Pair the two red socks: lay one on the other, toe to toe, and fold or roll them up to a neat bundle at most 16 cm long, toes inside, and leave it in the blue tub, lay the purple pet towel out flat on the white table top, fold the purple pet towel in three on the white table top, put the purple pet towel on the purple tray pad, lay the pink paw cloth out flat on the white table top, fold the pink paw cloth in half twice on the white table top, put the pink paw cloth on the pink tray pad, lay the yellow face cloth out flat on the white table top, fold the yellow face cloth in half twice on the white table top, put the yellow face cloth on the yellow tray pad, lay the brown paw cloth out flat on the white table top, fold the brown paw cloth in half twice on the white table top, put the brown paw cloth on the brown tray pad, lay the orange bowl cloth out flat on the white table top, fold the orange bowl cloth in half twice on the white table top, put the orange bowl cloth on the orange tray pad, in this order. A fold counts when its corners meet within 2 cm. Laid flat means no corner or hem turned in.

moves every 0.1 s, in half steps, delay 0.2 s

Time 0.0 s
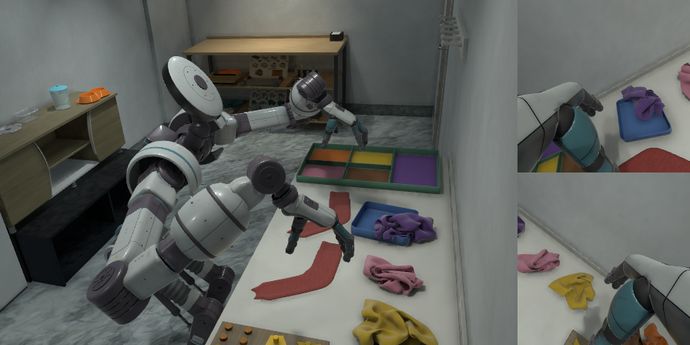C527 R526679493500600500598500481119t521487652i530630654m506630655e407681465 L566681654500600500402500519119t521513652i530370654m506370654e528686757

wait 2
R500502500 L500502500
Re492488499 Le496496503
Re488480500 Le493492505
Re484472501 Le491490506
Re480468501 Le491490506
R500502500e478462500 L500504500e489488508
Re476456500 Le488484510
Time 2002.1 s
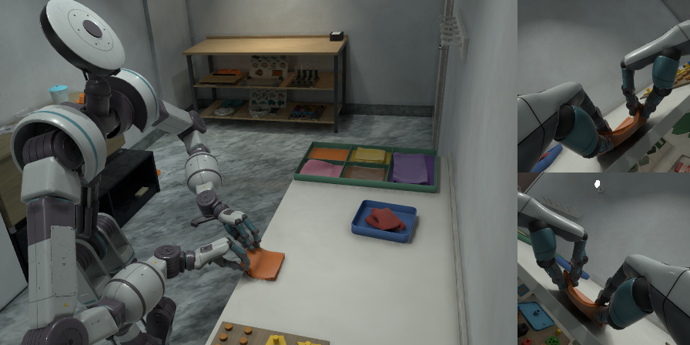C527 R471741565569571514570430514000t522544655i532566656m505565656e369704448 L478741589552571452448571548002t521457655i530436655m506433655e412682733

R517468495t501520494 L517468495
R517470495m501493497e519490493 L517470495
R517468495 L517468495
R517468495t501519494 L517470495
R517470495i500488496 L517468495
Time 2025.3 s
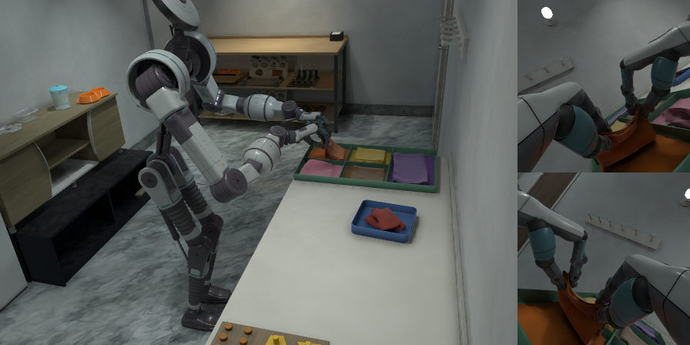C527 R562730774566573518571432517000t522545655i531566656m505564656e456717655 L567730798552573456442568545002t521457655i530436655m506433655e423698881

R517480491500492502500e524476476 L510478488500492502500
R519476491500490502500 L511474480500494500500e580374565
R519476491500490502500 L508476490500492500500e585364554
R521478490502490502500 L508478499500490502500
R521478490502490502500 L509478503500490502500
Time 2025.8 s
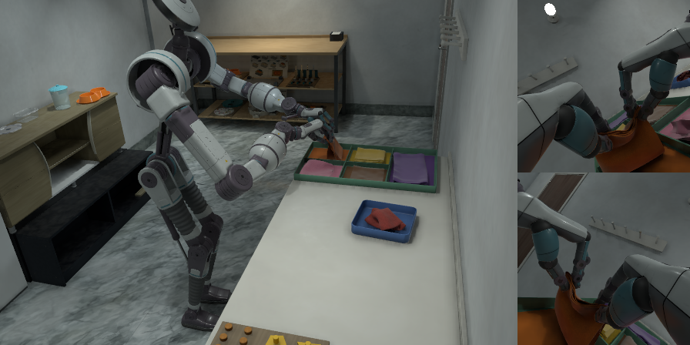C527 R567724772563574523571433523000t522545655i531566656m505564656e462710649 L570724795554574460438567541002t521457655i530436655m506433655e440669896

R519482491500488502500 L508486497500490502500
R521486490500488502500 L511488492500490502500
R525492490500490502500 L514492489500490502500
R527498489500490502500 L516498489502490500500
R527500489500490500500 L516500489502490500500
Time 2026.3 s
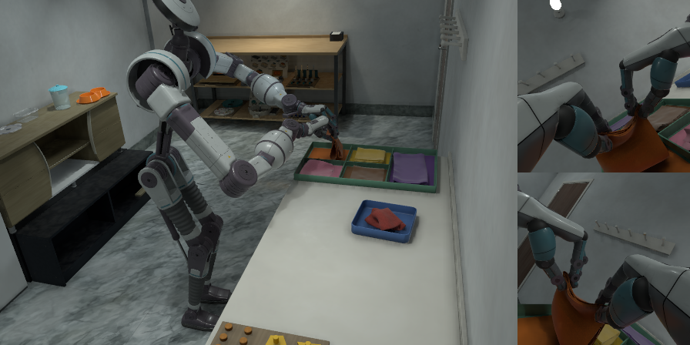C527 R572720770560575529569434529000t522545655i531566656m505564656e467704644 L573720794556575465434566535002t521457655i530436655m506433655e449658898

R527500489500490500500e519472480 L516500489500490500500
R527500489500490500500 L516498489500490500500
R528498487500490500500 L518500489500492500500
R526500487 L519502491500494500500
R525500490500494500500 L519502491500494500500
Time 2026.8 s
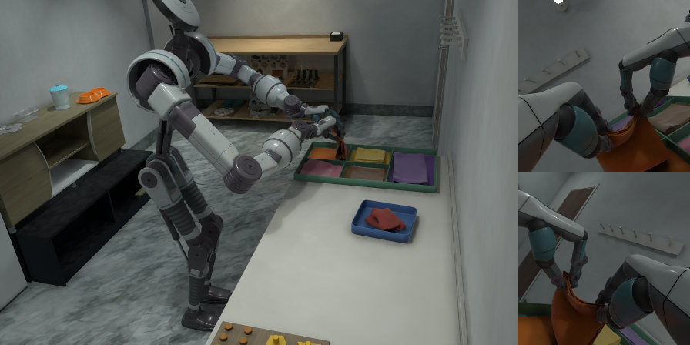C527 R579720767557575534566434535000t522545655i531566656m505564656e472697640 L578720791559575470431566530002t521457655i530437655m506433655e454661896

R519502495 L515502491
R513502494 L513500494e513504494
R506502497502498500500 L506502499500498500500
hold
R500500500500500500500
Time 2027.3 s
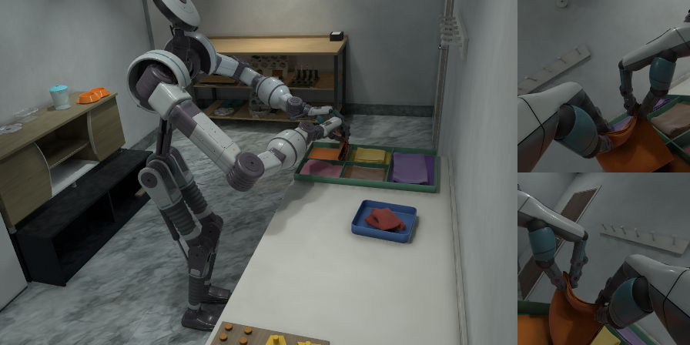C527 R584720765556575536565434537000t522545655i531566656m505564656e474695639 L581720790560575472430566527002t521457655i530437655m506433655e457663894

hold
hold
hold
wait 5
R498504500 L500504500
R496508501 L498510500
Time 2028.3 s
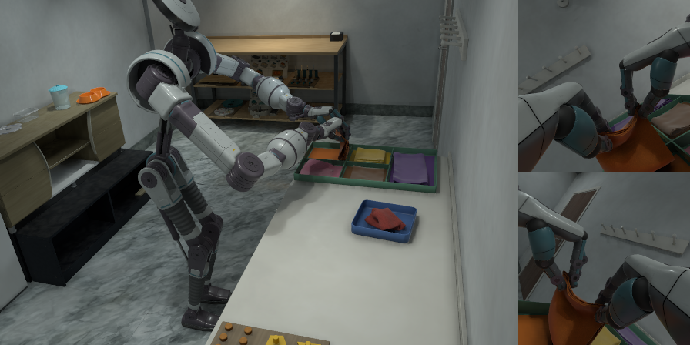C527 R584720765556575536565434537000t522545655i531566656m505564656e474695639 L581720790560575472430566527002t521457655i530437655m506433655e457663894

R492510503500502500500 L492510503
R487506506 L489506506500502500500
R479502508500504500500 L483502509500506500500
R475500508500506500500e489512506 L481502509500506500500
R473500511500508498500 L481502509500506498500
